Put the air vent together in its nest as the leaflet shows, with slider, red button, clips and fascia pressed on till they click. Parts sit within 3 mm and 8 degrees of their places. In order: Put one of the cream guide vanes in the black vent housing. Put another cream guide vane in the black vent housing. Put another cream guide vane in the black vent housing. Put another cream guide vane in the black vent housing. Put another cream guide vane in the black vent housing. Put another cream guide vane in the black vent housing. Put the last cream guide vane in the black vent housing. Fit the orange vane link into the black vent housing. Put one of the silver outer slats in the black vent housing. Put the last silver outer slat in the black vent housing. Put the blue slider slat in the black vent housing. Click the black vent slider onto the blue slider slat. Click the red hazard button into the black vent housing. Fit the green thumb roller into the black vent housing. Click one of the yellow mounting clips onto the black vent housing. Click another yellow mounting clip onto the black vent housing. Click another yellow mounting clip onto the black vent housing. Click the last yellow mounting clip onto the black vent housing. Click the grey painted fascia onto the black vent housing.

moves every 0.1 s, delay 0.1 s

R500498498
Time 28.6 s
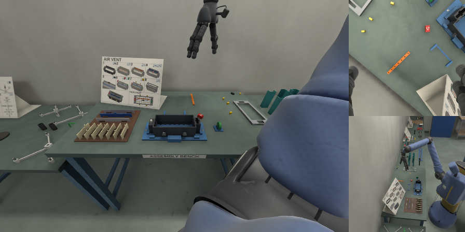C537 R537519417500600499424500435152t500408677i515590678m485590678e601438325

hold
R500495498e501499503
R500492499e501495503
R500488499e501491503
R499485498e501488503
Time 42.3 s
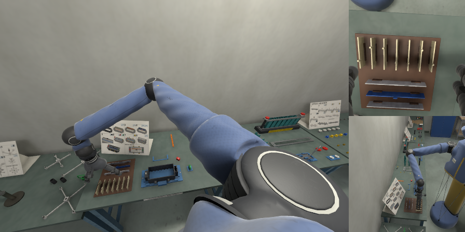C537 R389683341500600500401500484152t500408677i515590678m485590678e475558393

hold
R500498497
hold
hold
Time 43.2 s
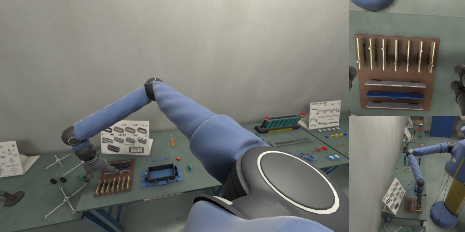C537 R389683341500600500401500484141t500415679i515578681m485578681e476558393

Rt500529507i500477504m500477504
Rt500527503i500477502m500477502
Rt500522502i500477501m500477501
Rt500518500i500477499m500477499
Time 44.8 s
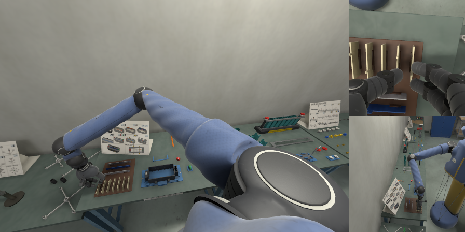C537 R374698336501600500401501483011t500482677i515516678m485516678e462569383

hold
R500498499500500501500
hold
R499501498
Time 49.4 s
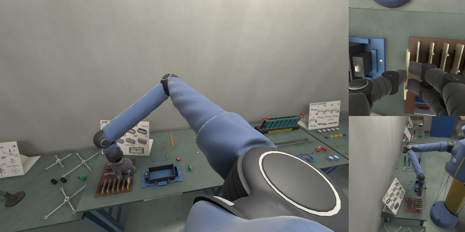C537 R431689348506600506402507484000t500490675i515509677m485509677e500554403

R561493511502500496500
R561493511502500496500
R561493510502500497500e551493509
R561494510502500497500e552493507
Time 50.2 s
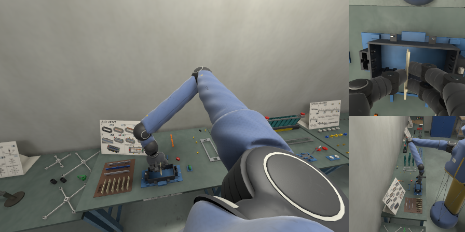C537 R482685358513599510402515485000t500490675i515509677m485509677e543549409

R530509504501500498500
R514507502501500498500
R504501500
hold
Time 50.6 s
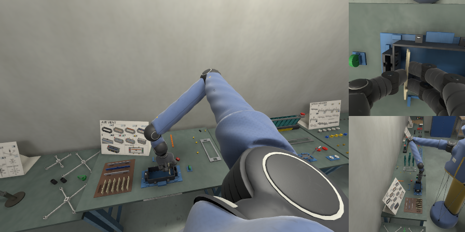C537 R490689360515598511402516485000t500490675i515509677m485509677e549552409

hold
R499504499500499501500
R499508499501498501500
R499508499501498501500
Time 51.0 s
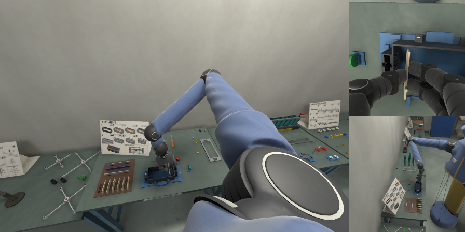C537 R490691360514598512403516484000t500490675i515509677m485509677e550553409

R499506499
R499503498
R500501496
R500500497498500500500
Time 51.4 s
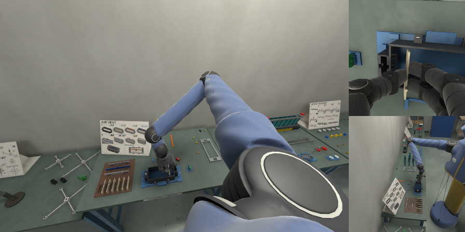C537 R490693360513598512403515483000t500490675i515509677m485509677e549555409

R500501499495500500500
R500501501494500500500
R500502501495500499500
R499503500497500499500
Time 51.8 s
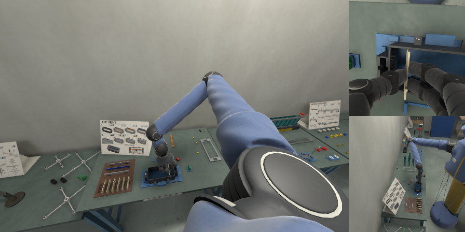C537 R490694360514599505403515482000t500490675i515509677m485509677e554555409

R499503499
R499502499499500500500
hold
Rt500526485i500478489
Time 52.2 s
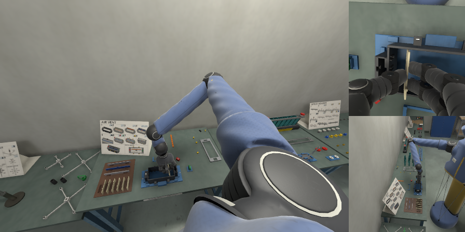C537 R490695360515599503403515482000t500490675i515509677m485509677e554556409

hold
hold
R500499499501500498500
R500500499501500496500
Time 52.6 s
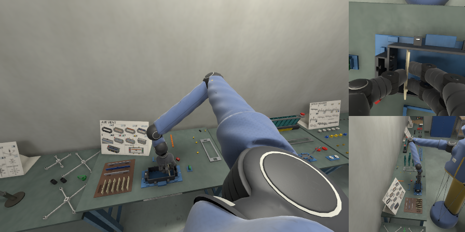C537 R489695360515599504403516482000t500490675i515509677m485509677e553556409

R500501498501500496500
R500501498501500496500
R501501499501500495500
R501501499501500495500
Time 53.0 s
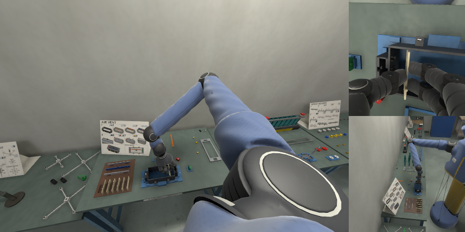C537 R490696360522598505404522482000t500490675i515509677m485509677e546557409

R500502499501500495500
R500502498501500496500e483499500
R500501498501500496500e486501500
R501501499501500495500e486502500
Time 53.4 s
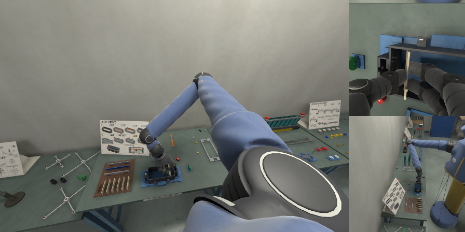C537 R491697360527596506406528482000t500490675i515509677m485509677e539556409

R501501499501500495500
R500502499501500496500
R500502498501500496500
R501503498501500496500
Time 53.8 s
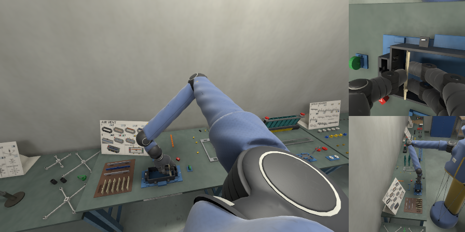C537 R491699361533594507408534482000t500490675i515509677m485509677e532558409

R500504499
R500505499
hold
hold
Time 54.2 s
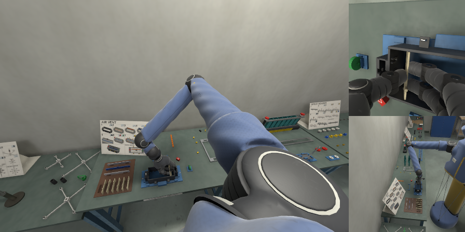C537 R491701361535593507408536483000t500490675i515509677m485509677e530559409

hold
Rt500514494i500489496m500488495
Rt500501500i500499500m500499500
Rt500499500i500501500m500501500
Rt500498500i500502500m500503500
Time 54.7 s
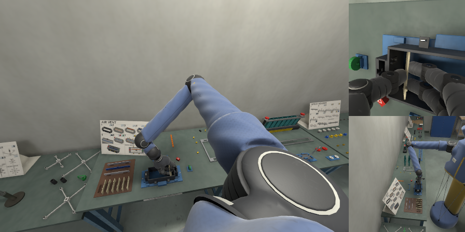C537 R491701361535593507408536483000t500489676i515510678m485510678e530559409

Rt500497499i500503499m500503499
Rt500497499i500503499m500503499
hold
Rt500497500
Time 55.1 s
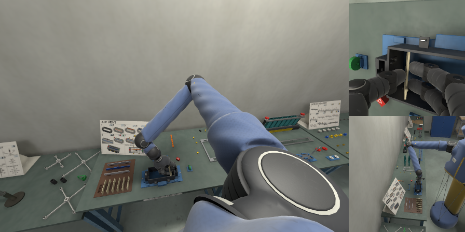C537 R491701361535593507408536483004t500486675i515513677m485513677e530559409

R500497498500501499500e498497500
R499493498500502498500t500497501e490490501
R499491499501502497500t500497501e489486500
R500491499t500497501
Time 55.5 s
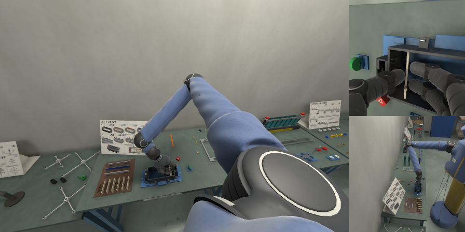C537 R491698360537593507409538484007t500485675i515514677m485514677e526555408

R501493499t500499501i500501501m500501501e497489500
R503495499i500502501m500502501e501490501
R503495499
R504496499
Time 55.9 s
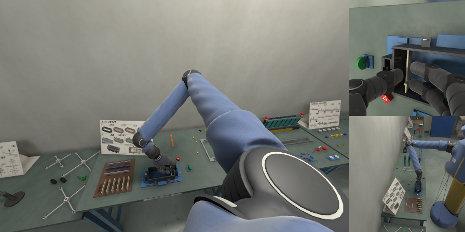C537 R492697361538592507409539485010t500483676i515515678m485515678e525552408

R504497499t500499500
R504498499
R503498499
R502498499
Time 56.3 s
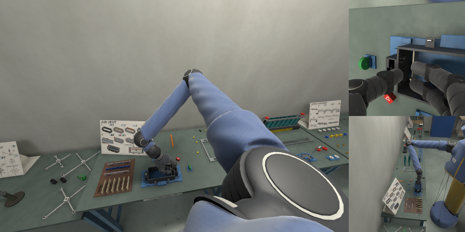C537 R493696361538592507409539485011t500482676i515516678m485516678e527552409

R501491499
R499480498
R488477496499500501500
R471483492499500503500e487488498
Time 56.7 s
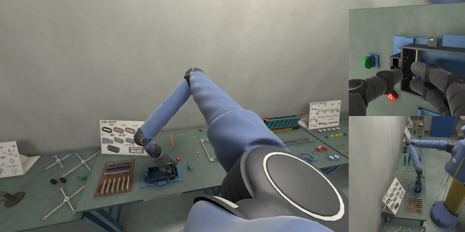C537 R493691361538592507409539485011t500482676i515516678m485516678e528548408

R456491489499500504500
R445495488499500505500
R441498487499500506500
R441501486499500506500m500501500e466503494
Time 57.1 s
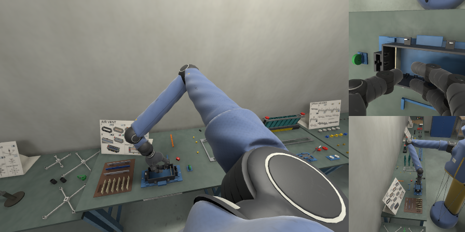C537 R474687357532594505407533484012t500482676i515516678m485516678e514546407

R442502486499500506500
R441501486499500507500
R442502486499500507500e471508492
R442502487499500507500e471507491
